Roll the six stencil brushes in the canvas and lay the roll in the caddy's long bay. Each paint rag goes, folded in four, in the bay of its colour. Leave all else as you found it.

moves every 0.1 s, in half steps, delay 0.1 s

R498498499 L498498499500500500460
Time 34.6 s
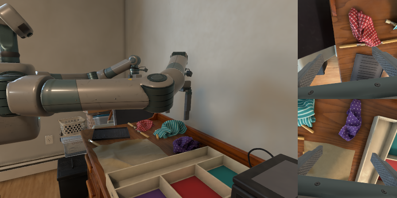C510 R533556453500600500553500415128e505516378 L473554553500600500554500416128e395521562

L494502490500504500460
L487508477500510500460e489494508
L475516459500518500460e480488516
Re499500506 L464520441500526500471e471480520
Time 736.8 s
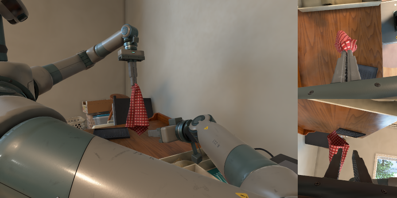C510 R505563414449535579416500446026e536539276 L480521467510598482416499446002e402489511

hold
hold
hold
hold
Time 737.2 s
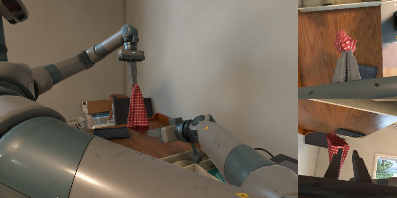C510 R505563414449535579416500446026e536539276 L480521467510598482416499446002e402489511

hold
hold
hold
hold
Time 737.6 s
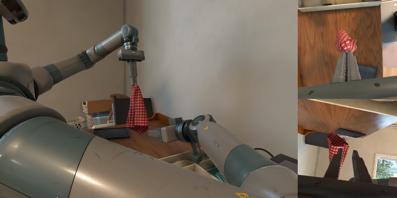C510 R505563414449535579416500446026e536539276 L480521467510598482416499446002e402489511

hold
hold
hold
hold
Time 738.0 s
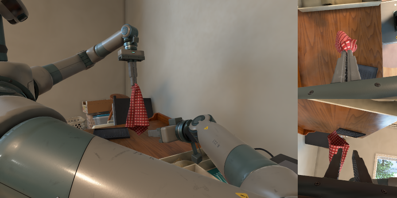C510 R505563414449535579416500446026e536539276 L480521467510598482416499446002e402489511

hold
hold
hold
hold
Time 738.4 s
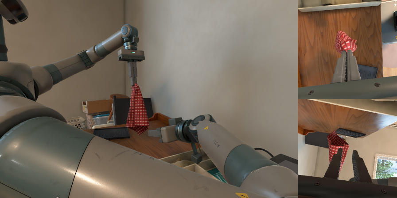C510 R505563414449535579416500446026e536539276 L480521467510598482416499446002e402489511

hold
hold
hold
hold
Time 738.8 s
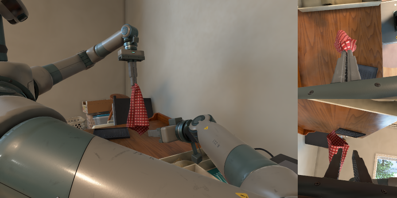C510 R505563414449535579416500446026e536539276 L480521467510598482416499446002e402489511

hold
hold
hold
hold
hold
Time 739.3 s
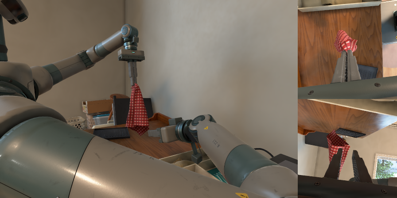C510 R505563414449535579416500446026e536539276 L480521467510598482416499446002e402489511

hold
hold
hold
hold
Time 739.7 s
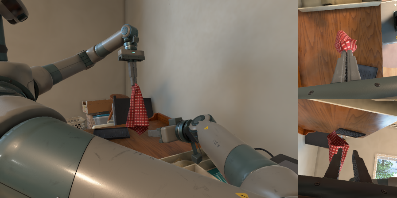C510 R505563414449535579416500446026e536539276 L480521467510598482416499446002e402489511

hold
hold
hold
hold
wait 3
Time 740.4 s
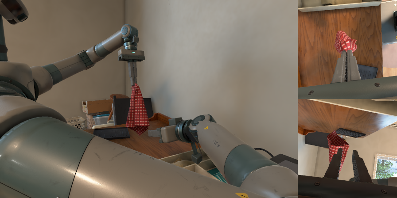C510 R505563414449535579416500446026e536539276 L480521467510598482416499446002e402489511

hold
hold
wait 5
R497498501 L498498499500498500500
R496500503500502500500 L496498498500492500500
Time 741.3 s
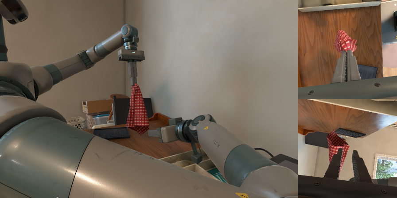C510 R505563414449535579416499446026e536539276 L481521467510598482416499446002e402489511

R496500507 L496498498501484498500
R494502511502502501500 L495498497501478498500
R493502512503502499500 L496498495500474500500
R492502514502504501500 L494498494500472500500
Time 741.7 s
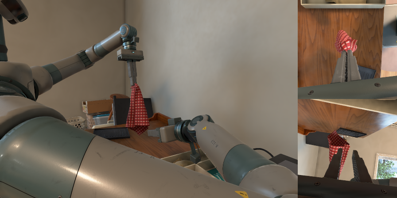C510 R504563416450534580415499447026e536539277 L480521467513598484422500438002e401488511

R494502515 L494498494500470500500
R491502516502504501500 L494498494500468500500
R493502517 L494498494498468499500
R493500517 L496498495498468499500
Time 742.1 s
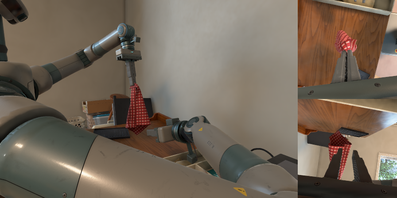C510 R503564419452533581414500449026e537539279 L480521466515598487435500424002e399487511

R494498515500504500500 L495498497500468500500
R494498515 L495498497500468500500
R492500514502504501500 L496498495500470500500e495486497
R492502514502504501500 L496498495500470500500
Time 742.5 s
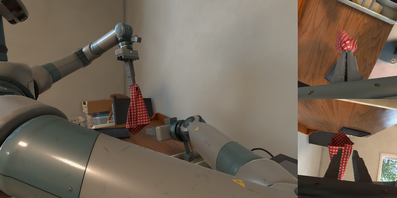C510 R503564422453533582413499451026e538539282 L479521466518598490454499411002e397485511

R492504514 L496498495500468500500
R492504514 L494498494500468500500
R494502515502504501500 L494498494500468500500
R494502515 L494498494500470500500
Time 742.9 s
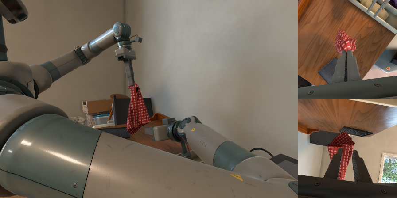C510 R502565425455532583412499452026e539539284 L478521465520598494473499404002e396483511

R492500514503504499500 L495498493500470500500
R492500514 L495498493500468500500
R492500514500504500500 L496498495500468500500
R494502515500504500500 L496498495500468500500
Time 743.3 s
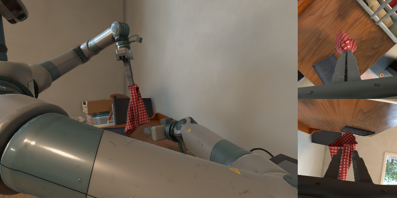C510 R501565427456531584411500454026e539539286 L478521464520598498490500400002e396481510

R494502515502504501500 L496500495500468500500
R494502515 L494500494500468500500e502482492
R494502515502504501500 L494498494500470500500
R492500514 L494496494500470500500
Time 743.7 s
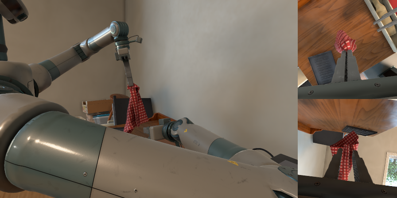C510 R500566431458530586410500456026e540537289 L477521463520598502513500401002e396477508

R492500514 L495498497500468500500
R493500512500504500500 L495498497500468500500
R494502515 L496498495500468500500
R492502514502504501500 L494498494500470500500
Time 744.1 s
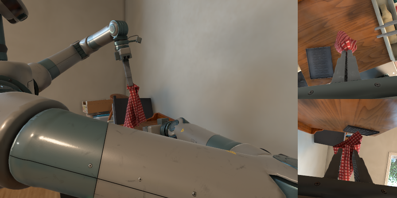C510 R499566433460530587409500458026e541534292 L476521463519598506533499406002e397475507

R492502514 L494498494500470500500
R492502514503504499500 L494498494500468500500
R492502514 L494498494500468500500
R492500514 L496498495500468500500
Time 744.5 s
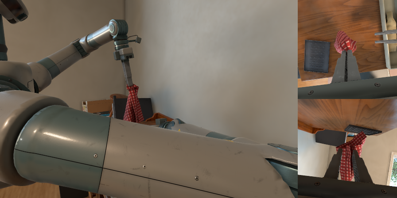C510 R498567436461528588408500460026e542533295 L476521462518598509549499413002e397473506

R493500512500502500500 L496498495500472500500
R493500512500504500500 L496498495500476500500e506484489
R495500509 L496500495500480500500
R493500508 L495500497500486500500
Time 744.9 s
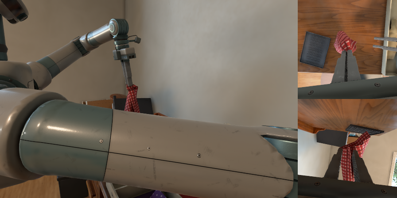C510 R497567439463528588408500461026e543528299 L475521461516598512563500422002e399470504

R495500504 L496500498500492500500
hold
hold
hold
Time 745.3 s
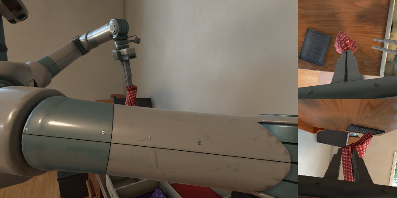C510 R497567439463528589408500462026e543525301 L475521461515598513567500426002e399469504

hold
hold
hold
hold
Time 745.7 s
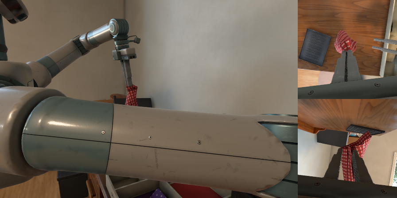C510 R497567439463528589408500462026e543525301 L475521461515598513567500426002e399469504

hold
hold
hold
hold
hold
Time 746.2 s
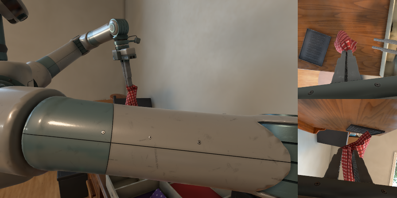C510 R497567439463528589408500462026e543525301 L475521461515598513567500426002e399469504

hold
hold
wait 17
R490498506502502501500
R484498512
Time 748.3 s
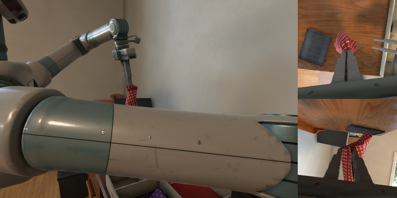C510 R497567439463528589408500462026e543525301 L475521461515598513567500426002e399469504

R477498521502504501500
R474500527500506500500
R471500532500506500500
R472502535498508499500
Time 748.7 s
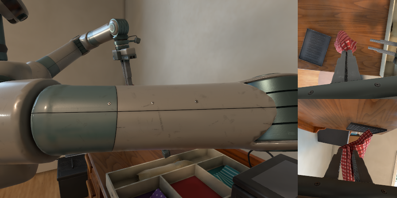C510 R492567444466527590406500465026e543510314 L475521461515598513567500426002e399469504

R474504536498508499500
R477502538500508500500
R478504540
R478502540
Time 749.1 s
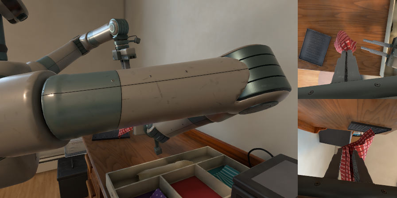C510 R488568452470527591405499469026e541503328 L475521461515598513567500426002e399469504

R482502538
R485502535
R491502529
R493502521
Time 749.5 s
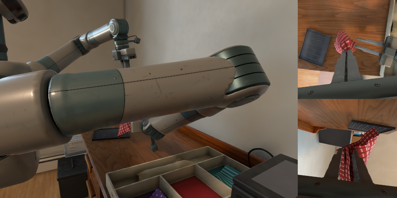C510 R485569459470527591405499469026e540502336 L475521461515598513567500426002e399469504

hold
R498498504
hold
hold
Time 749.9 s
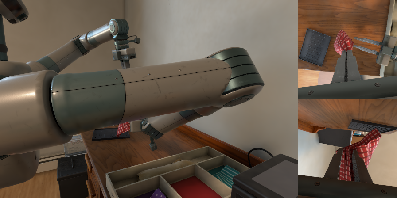C510 R485569460470527591405499469026e539503337 L475521461515598513567500426002e399469504

hold
hold
hold
R500498496
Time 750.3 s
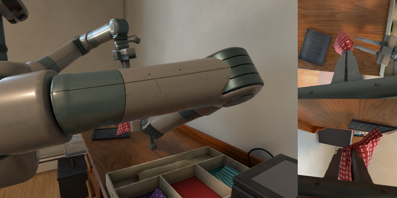C510 R485569460470527591405499469026e539503337 L475521461515598513567500426002e399469504

hold
hold
hold
hold
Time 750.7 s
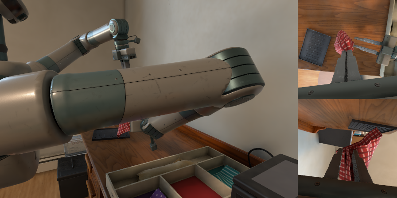C510 R485569460470527591405499469026e540503337 L475521461515598513567500426002e399469504

hold
hold
hold
hold
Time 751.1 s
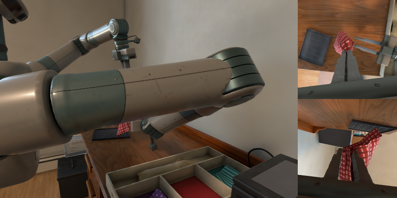C510 R485569460470527591405499469026e540503337 L475521461515598513567500426002e399469504

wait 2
R499500502500500500486
R497502505
R497504510
R496504511
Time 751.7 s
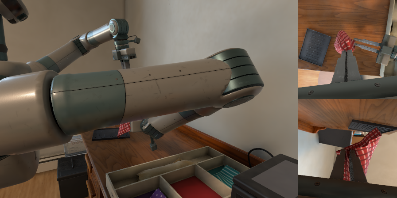C510 R485570461470527591405499469012e539503338 L475521461515598513567500426002e399469504

R497504510e496502516
R499504506e498502512
R499502502e499502506
Re499504502
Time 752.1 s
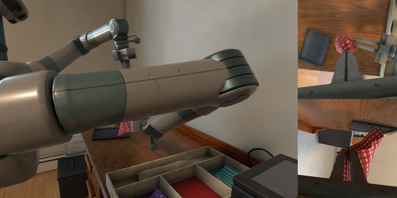C510 R485571463470527591405499469012e539503340 L475521461515598513567500426002e399469504

hold
hold
hold
hold
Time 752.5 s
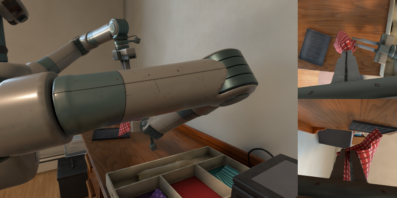C510 R485571463470527591405499469012e539503340 L475521461515598513567500426002e399469503

hold
hold
hold
hold
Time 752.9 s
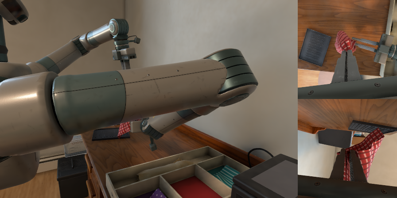C510 R485571463470527591405499469012e539503340 L475521461515598513567500426002e399469503

hold
hold
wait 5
R500498496
R501496494
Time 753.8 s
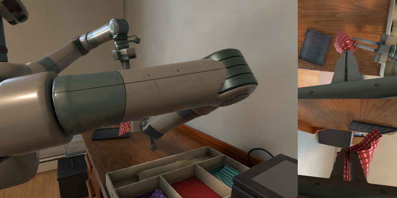C510 R485571463470527591405499469012e539503340 L475521461515598513567500426002e399469503

R503496490
R503496490
hold
hold
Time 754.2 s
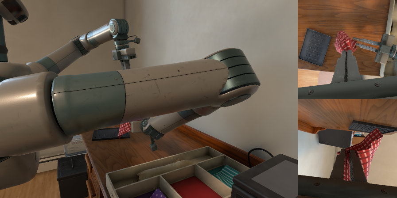C510 R486570462470527591405499469012e539503339 L475521461515598513567500426002e399469503

hold
R498498499500500500488
hold
hold
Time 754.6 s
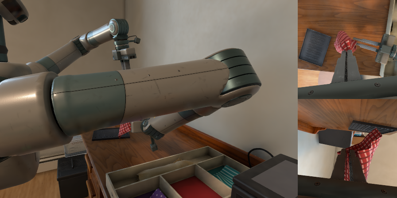C510 R486570461470527591405499469002e539503339 L475521461515598513567500426002e399469503

hold
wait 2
R497498496
hold
hold
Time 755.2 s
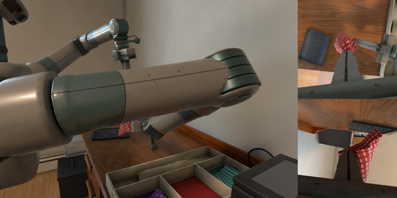C510 R486570461470527591405499469002e539503339 L475521461515598513567500426002e399469503

hold
R498498495500500500514
R499498490500500500509
R500498488
R499496490
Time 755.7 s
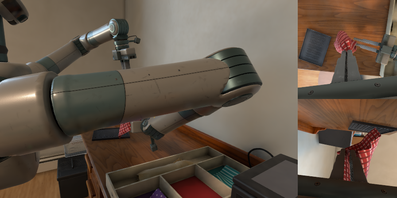C510 R486570460470527591405499469011e539503338 L475521461515598513567500426002e399469503

hold
R497498496
hold
hold
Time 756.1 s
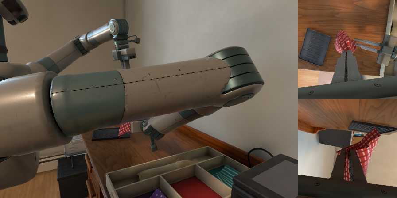C510 R486570460470527591405499469011e539502337 L475521461515598513567500426002e399469503

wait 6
R498498499501500498489
hold
hold
hold
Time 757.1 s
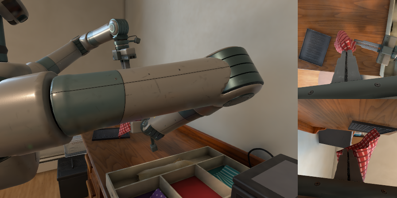C510 R486570460470527591405500469002e539502338 L475521461515598513567500426002e399469503

R499498497
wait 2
R499498497
R502496492497500501500 L497500501500504500500
R504494484494498499500 L494504506498510499500
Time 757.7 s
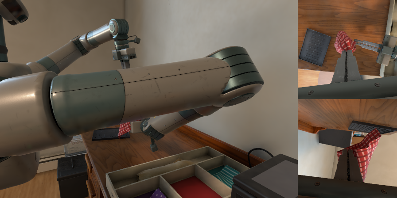C510 R486570460470527591405500469002e539502337 L475521461515598513567500426002e399469503

R510490478490496497500 L490508510497518501500
R513486473489494494500 L487510516496526500500
R516482467487492495500 L485512519496530500500
R516478463485492494500 L486514522495534502500
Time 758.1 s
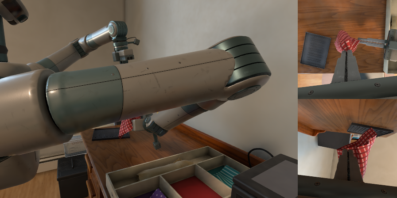C510 R488568455468534588406500466002e539497332 L473523464517598508555498416002e394474507

R515476465485492494500 L487514520495536502500
R514476467485490494500 L488514518493536501500
R512478470483490493500 L490516515494536499500e475532521
R511476472482492492500 L492516511495536497500e474528518
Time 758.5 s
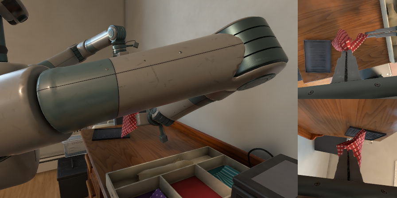C510 R491564449465544582408499461002e539492324 L471526468517598500534494406002e389481511

R508472473480492491500 L491516509494536494500
R505470473476492489500 L490518506493536492500
R505468473475492487500 L492518507492536489500
R507466474475494487500 L494518506492536489500
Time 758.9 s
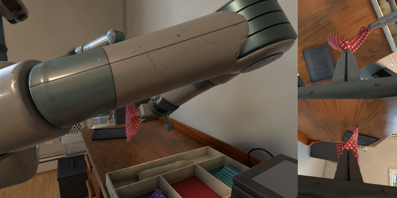C510 R493559444464557574410500457002e536482321 L470530470521597491511489401002e384487514

R505466473475494487500 L494518506492534489500
R505464475474494488500 L494518506492534489500
R503462479474494486500 L495518504492534489500
R501462482474494486500 L496518503494536490500
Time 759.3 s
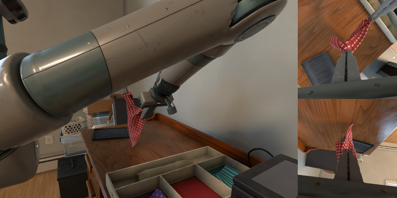C510 R494554440467569564411500454002e533473321 L469533471524595483491484402002e380493516

R496462486474492486500 L497518501494536490500
R497462489474494488500 L498518499492534489500
R496462491475494487500 L499520497492532486500
R495462493475496487500 L499522497492530482500
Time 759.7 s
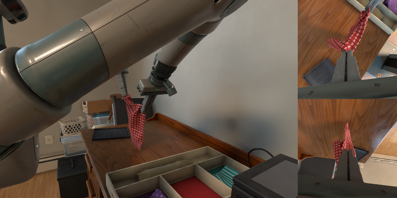C510 R494547438471581550413499450002e527463325 L469537472526593473468481407002e376499518

R491462495475498484500 L499520497491530479500
R489462499475498484500 L499522497489528478500
R488462500475498484500 L499522497489528478500e469534503
R488464500476496485500 L499524497489528478500e467532502
